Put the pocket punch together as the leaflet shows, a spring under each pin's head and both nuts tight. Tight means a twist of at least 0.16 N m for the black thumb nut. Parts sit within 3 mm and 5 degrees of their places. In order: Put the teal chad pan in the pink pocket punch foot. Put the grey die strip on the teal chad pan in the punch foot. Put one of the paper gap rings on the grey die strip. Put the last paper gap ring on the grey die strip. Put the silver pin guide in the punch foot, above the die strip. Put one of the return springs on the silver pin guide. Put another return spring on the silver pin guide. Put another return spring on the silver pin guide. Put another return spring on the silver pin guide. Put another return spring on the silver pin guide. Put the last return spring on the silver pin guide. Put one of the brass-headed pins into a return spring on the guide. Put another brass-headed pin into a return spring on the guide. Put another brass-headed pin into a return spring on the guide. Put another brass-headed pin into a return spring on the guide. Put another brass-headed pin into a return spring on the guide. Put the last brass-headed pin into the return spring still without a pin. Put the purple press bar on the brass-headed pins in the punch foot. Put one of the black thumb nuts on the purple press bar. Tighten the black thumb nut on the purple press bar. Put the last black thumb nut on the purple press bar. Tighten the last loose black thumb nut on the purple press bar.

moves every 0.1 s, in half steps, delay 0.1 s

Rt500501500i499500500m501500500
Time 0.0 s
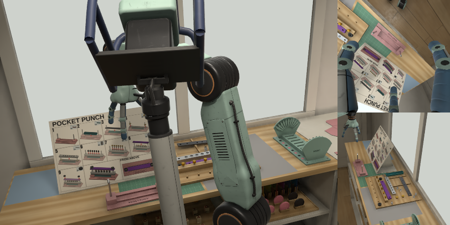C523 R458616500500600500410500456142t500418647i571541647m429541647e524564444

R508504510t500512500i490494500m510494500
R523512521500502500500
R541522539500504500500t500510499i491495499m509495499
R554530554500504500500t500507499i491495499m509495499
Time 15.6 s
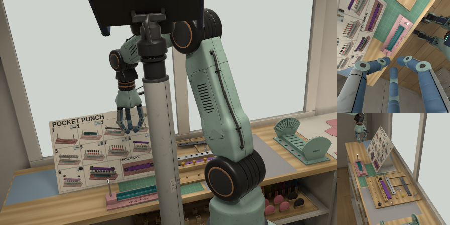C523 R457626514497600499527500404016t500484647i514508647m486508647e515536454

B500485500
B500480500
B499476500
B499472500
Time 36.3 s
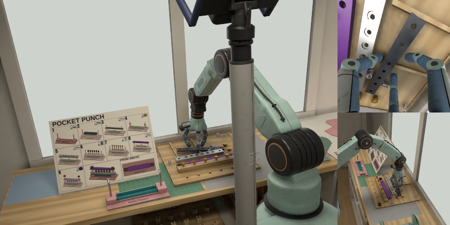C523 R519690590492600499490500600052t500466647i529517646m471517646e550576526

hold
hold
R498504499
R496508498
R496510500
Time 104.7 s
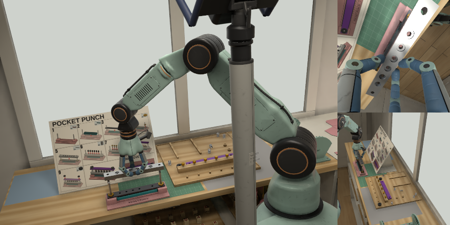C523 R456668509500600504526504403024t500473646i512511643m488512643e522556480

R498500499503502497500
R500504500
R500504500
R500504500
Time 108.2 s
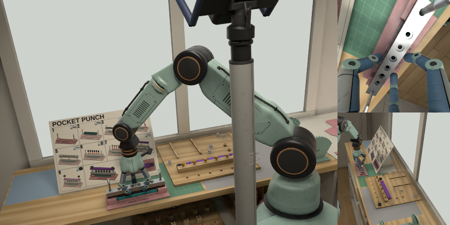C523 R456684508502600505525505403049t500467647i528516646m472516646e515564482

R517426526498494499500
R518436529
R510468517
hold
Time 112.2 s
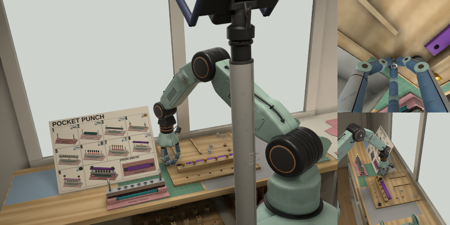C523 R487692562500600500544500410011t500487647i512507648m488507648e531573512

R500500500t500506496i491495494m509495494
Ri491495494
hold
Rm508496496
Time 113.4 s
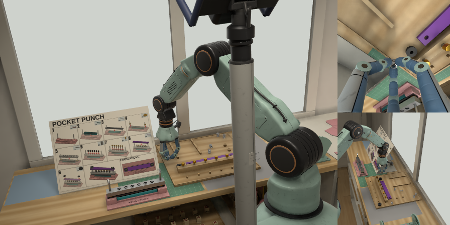C523 R487683557500600500542500409009t500487646i511506646m489505646e533567508

R476456410500510500500
R467456407498510499500
R462458407498510499500
R462460409498510499500
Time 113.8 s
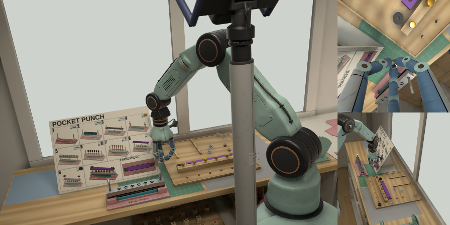C523 R481672538500600501535501406009t500487646i511506646m489505646e534556496

R462462413498510499500
R462476418498508499500
R466496425498508499500
R479530450498508499500
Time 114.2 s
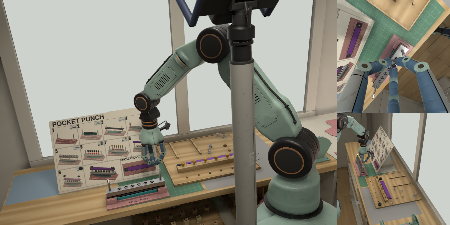C523 R473666519500600501528501404009t500487646i511506646m489505646e533550485

R494556483500506500500
R499556497499506502500
R499540502
R499522502
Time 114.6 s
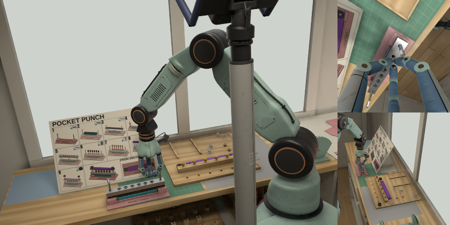C523 R471676515500600501523500403009t500487646i511506646m489505646e528554484

hold
R500500500
hold
hold
R500504500501500498500
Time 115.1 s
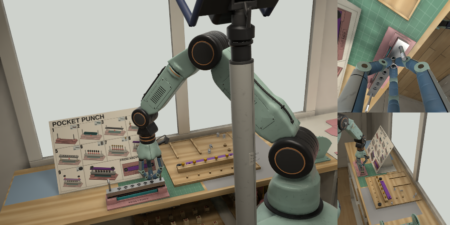C523 R471678515500600500523500403009t500487646i511506646m489505646e527555485

R497506501
R497508501499500497500
R500508500
R500508500
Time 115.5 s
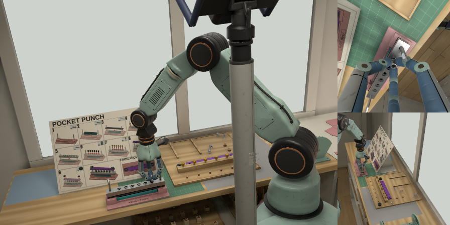C523 R471679515501600500523500403009t500487646i511506646m489505646e526556485

R500506500
R500506500
R500506500
R500504500
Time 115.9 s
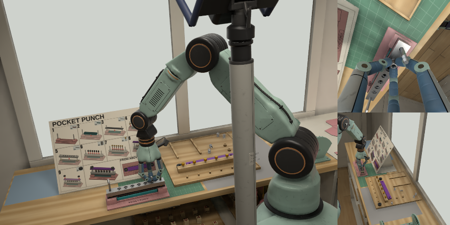C523 R471681515501600500523500403009t500487646i511506646m489505646e525557486

hold
hold
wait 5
R500498500
R500492500
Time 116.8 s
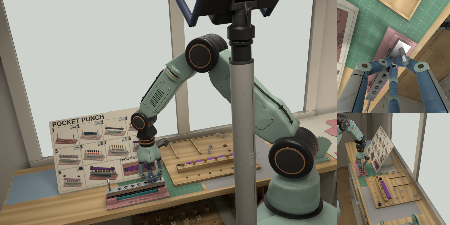C523 R471681515501600500523500403009t500487646i511506646m489505646e525557486

R500490500
R498494499
R498500499
R498504499
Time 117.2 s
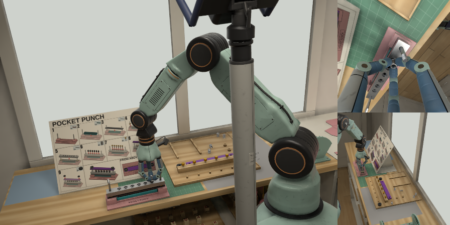C523 R471679515501600500523500403009t500487646i511506646m489505646e525556486

R500508500
R500508500
R500506500
hold
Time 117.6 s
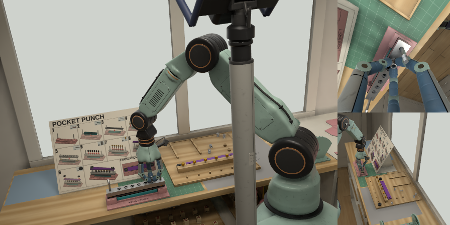C523 R471681515501600500523500403009t500487646i511506646m489505646e525557486

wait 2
Rt500503499i495498498m505498498
Rt500501500i499500500m501500500
Rt500498500i502501500m498501500
Rt500496500i503502500m497502500
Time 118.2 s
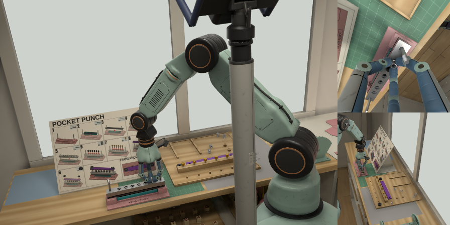C523 R471681515501600500523500403011t500486647i512507647m489506647e525557486

hold
Rt500499500i502501500m497502500
Rt500499500
Ri501501500
hold
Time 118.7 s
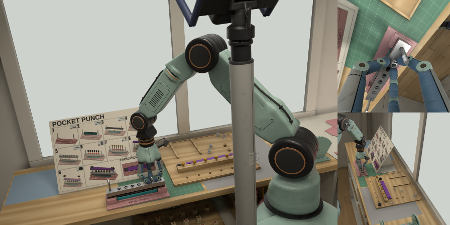C523 R471681515501600500523500403019t500483646i515508647m485508647e525557486

hold
R500488500
R501466498500502500500
R502446505500504500500
R510432519500506500500
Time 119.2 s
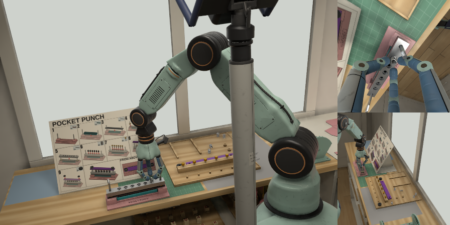C523 R471676515501600500522500402019t500482646i515509647m484509647e526555485

R519444542500508500500
R532482569500508500500
R542512588500508500500
R548520595500508500500
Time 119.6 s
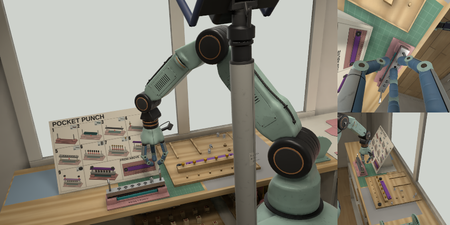C523 R476668526501600500517500401019t500482646i515509647m484509647e532552487

R553520593500508500500
R559522589502508501500
R563522584502510501500
R569524576502510501500
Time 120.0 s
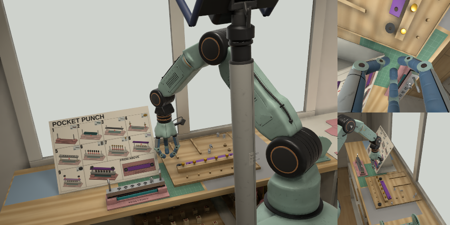C523 R489673546500600500510500401019t500482646i515509647m484509647e536555497

R575522570503508499500
R579520567501508498500
R579520565500508500500
R582522564502508501500
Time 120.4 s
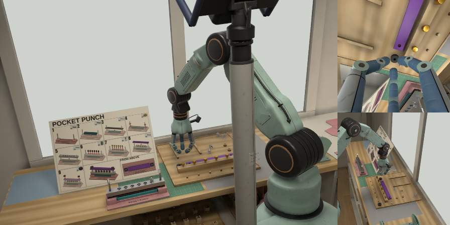C523 R505677561500600500504500400019t500482646i515509647m484509647e542558506

R584522560502510501500
R579522556501510498500
R571518553501508498500
R563514547502506501500
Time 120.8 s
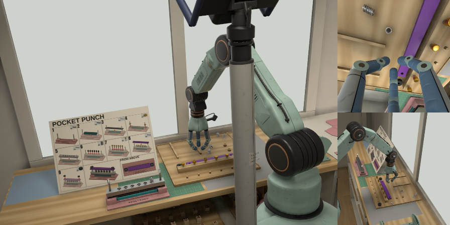C523 R523682574500600500497500400019t500482646i515509647m484509647e550562514

R553512539502504501500
R540510529501504498500
R527508519
hold
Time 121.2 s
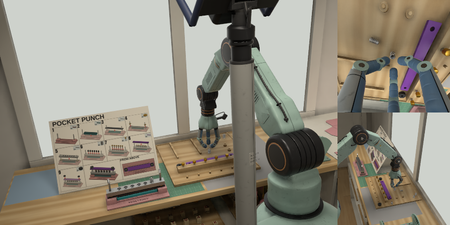C523 R534685582500600500493500400019t500482646i515509647m484509647e555565520

hold
hold
R500500500
R500502500
R497518501
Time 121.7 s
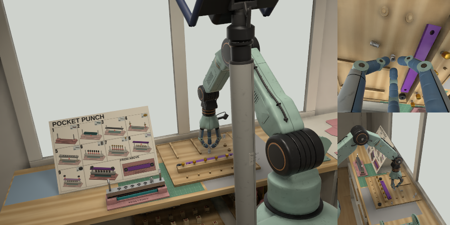C523 R535685583500600500493500400019t500482646i515509647m484509647e556565520

R495536502
R495534502
R497522501
R501510498
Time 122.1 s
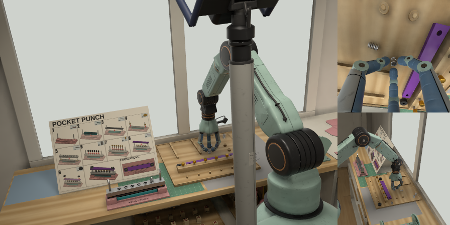C523 R534691583500600500493500400019t500482646i515509647m484509647e555569522

hold
hold
hold
Rt500504500i495497500m504498500
Rt500505500m505498500
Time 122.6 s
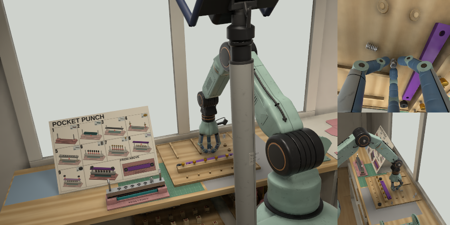C523 R534692583500600500493500400019t500482646i515509647m484509647e555569523

Ri495497500m505498500
Rt500505500i495497499m505497499
Rt500502499i496498498m503498498
Rt500505497i492496495m507496495
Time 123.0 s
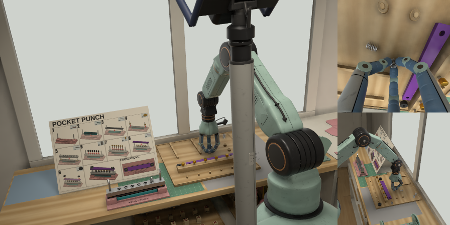C523 R534692583500600500493500400010t500487647i511506648m488507647e555569523

Rt500506496i491495494m509495494
Rm509495496
Rm508496496
hold
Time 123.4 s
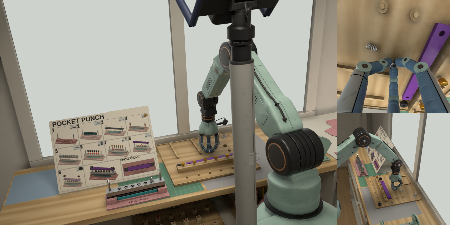C523 R534692583500600500493500400009t500487646i510506646m489506646e555569523

hold
R495478496
R487456488
R468448467
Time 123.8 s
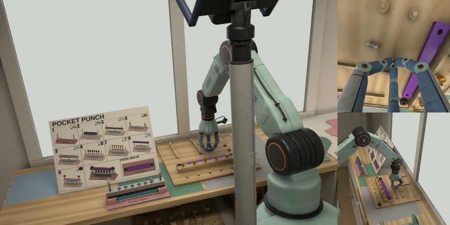C523 R533689582500600501493501400009t500487646i510506646m489506646e555568522

R445454445
R431464431
R425470424
R425476424497502501500
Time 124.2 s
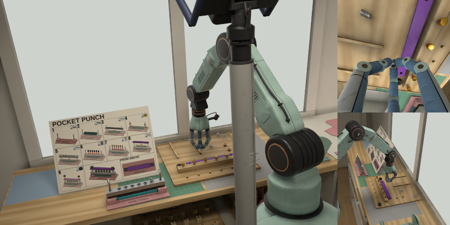C523 R521679570500600501493501400009t500487646i510506646m489506646e551560513

R423478423
R424478421
R426476422
R428476423
